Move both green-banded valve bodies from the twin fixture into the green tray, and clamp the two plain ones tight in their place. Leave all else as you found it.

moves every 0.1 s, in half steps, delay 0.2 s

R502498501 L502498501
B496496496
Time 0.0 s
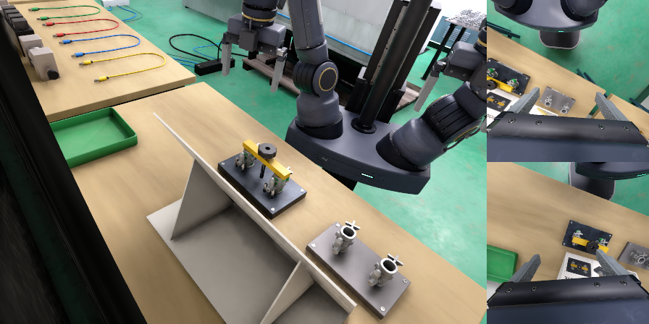C542 R516582409500600500590500456110e540526483 L611571373500600500590500456110e678523411

B487487485
B476477473
B469471467
B470472468
B479481477
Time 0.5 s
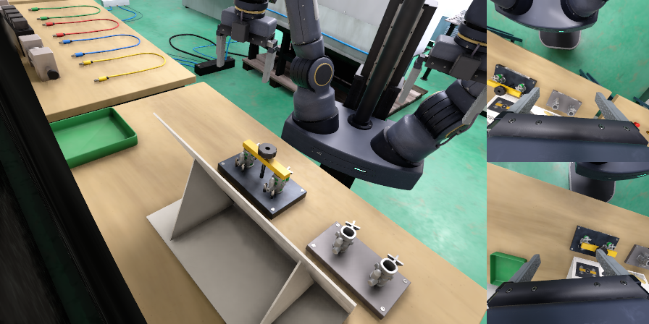C542 R510581423500600500587500451110e539526493 L603571382500600500587500451110e674523416

hold
hold
L505502494
hold
hold
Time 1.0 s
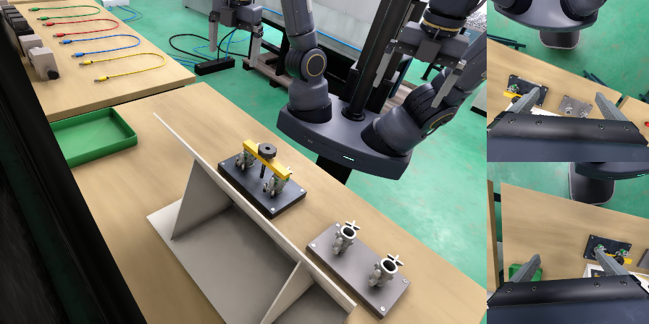C542 R506581438500600500585500447110e537526510 L596571392500600500585500447110e667523424

hold
hold
R500504503500494500460 L479510501500518500460
R499512507500486500460 L455520501500542500460
R497518510500476500460 L432530501500570500460
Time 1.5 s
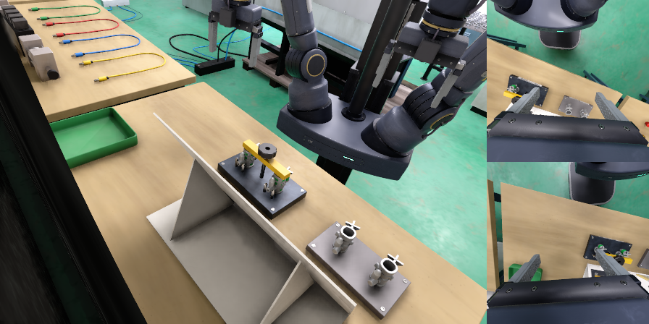C542 R505582439500600500585500447110e537526510 L596571393500600500584500446110e667523424

R495522512500468500500 L423534499500588500460
R495522512500464500500 L423534499500598500473
R497522510500460500460 L429532498499602502500
R497520510499458502461 L436528499500602503500
R497520510499458502500 L438528500502604501500
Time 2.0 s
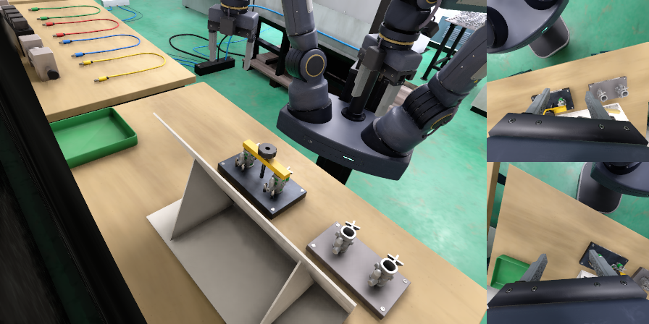C542 R504587441501600500596500471076e538526511 L577580392501600500528500404062e653524417

R497518510500458500500 L439528499500604500500
R497518510500458500500 L440528500499602502500
R497518510500458500500 L442526498499602502500
R498518509500458500500 L442526498500604503500
R498520509500458500500 L439528499502606501500
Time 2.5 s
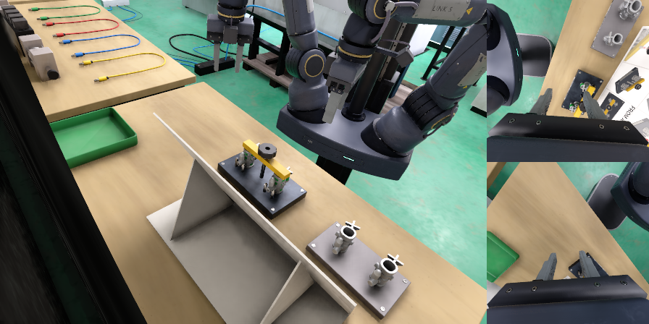C542 R502593443500600500600500509044e540526512 L561587392500600500440500420060e638529409

R498520509500458500500 L437532497500604500500
R497520510500458500500 L436534499499602502500
R497522510499460502500 L435540501499602502500
R495522512500464500500 L430550500499602502500
R497520510500468500500 L433558499502594501500
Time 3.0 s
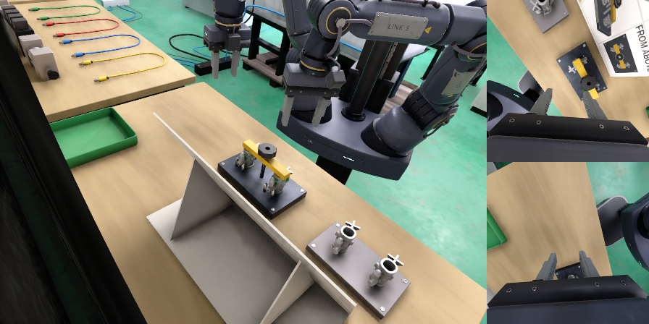C542 R501598445501600500589500545044e540526512 L544596391500600500400500501060e623538402

R498516509500476500500 L450556500502566501500
R501510506499486502500 L472548500499534502500
R502504504 L492526501499514502500
R503500503500498500500
hold
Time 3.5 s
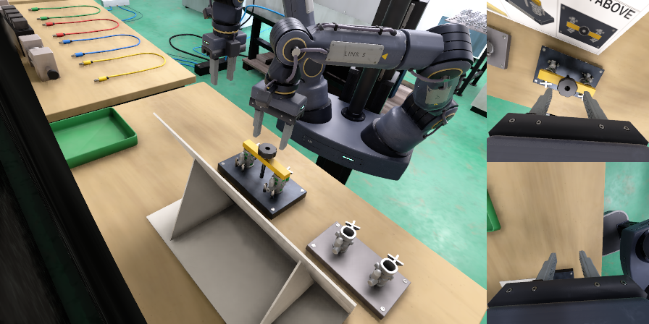C542 R500603447500600500577500564044e540526512 L530609391500600500418500557060e609550398

R503498500
hold
hold
R504496501 L504496501
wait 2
R504498501
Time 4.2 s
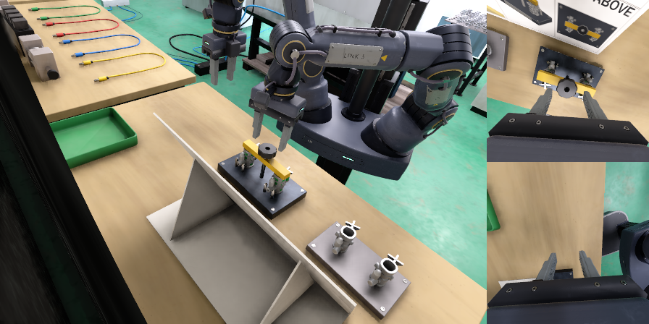C542 R500603447501600500577500564044e540526512 L530609391500600500419500558060e608550398

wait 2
L503518500
L503536497
L504544495
L503536497499500502460
L501520498499500502460
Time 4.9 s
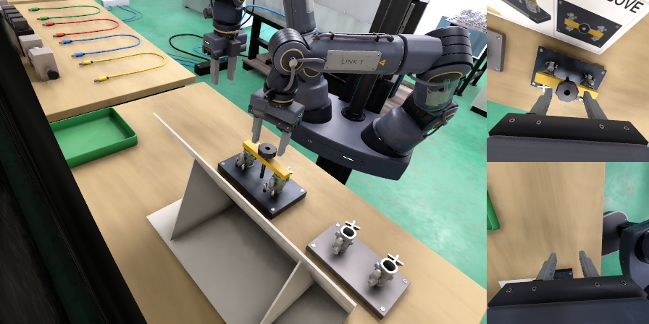C542 R500603447501600500577500564044e541525512 L530614391500600500419500558060e608551397

L503506500500500500460
hold
hold
L502498501500500500460
L502498501500500500490
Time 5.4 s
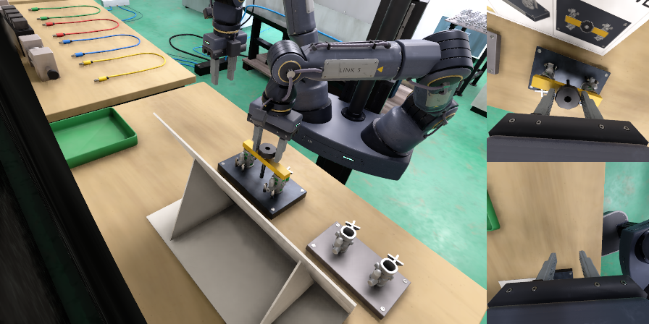C542 R500603447501600500577500564044e541525512 L530618391500600500418500558051e608552396

L502498501499500502490
L502498501500492500490
L502498501500452500500
L502498501500406500500
L502498501500380500500
L503498500500378500500
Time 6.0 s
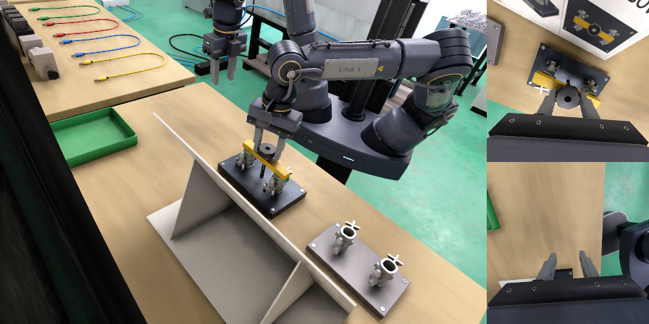C542 R500603447501600500577500564044e541525512 L530618391500600500408500539044e608551397

L503498500500376500500
L503498500500378500500
L504498501500378500500
L504498501498378499500
L504498501498378499500
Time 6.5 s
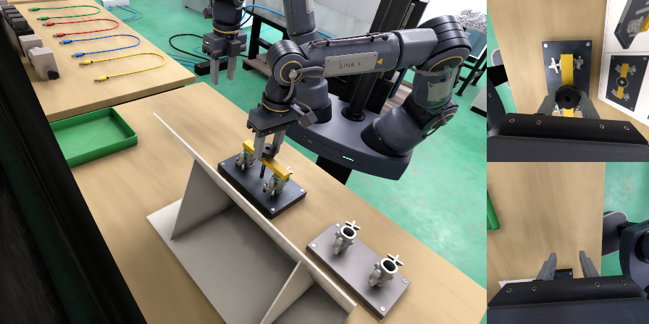C542 R500603448501600500577500564044e541525512 L530618391500600500423500436044e607548402

L504498501500378500500
L506498502500380500500
L506498502498378499500
L506498502500378500500
L505498504500380500500
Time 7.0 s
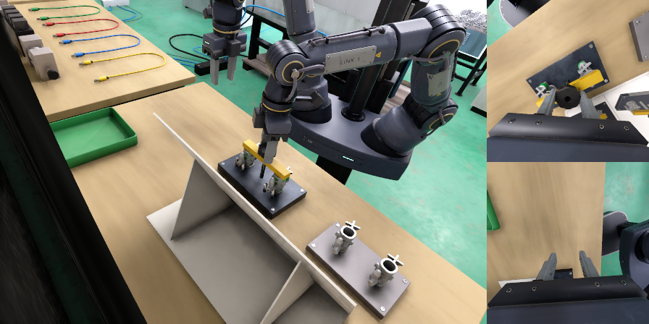C542 R500603447501600500577500564044e541525512 L530618390499600500521500402044e605545408

L505498504501380498500
L505498504501380498500
L505498504501380498500
L503498505501378498500
L503498505501378498500
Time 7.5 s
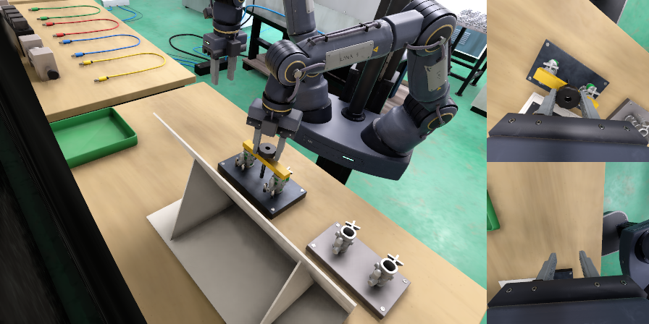C542 R500603447501600500577500564044e541525512 L530618390499600500596501473044e603543415

L503498505500380500500
L503498505500380500500
L503498505500378500500
L502498504500378500500
L502498504500388500500
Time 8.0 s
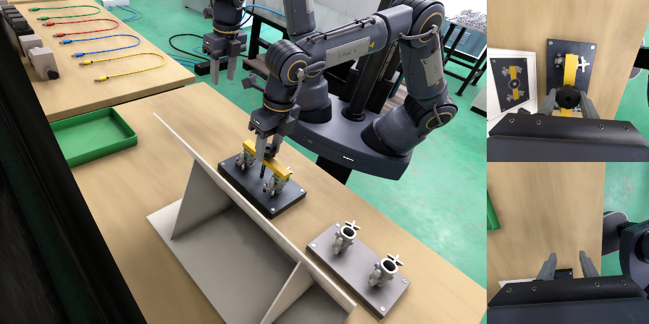C542 R500603447501600500577500564044e541525512 L531618390500600500568501574044e600542422

L502498504500428500500
L502498504500470500500
hold
hold
L500498503500502500514
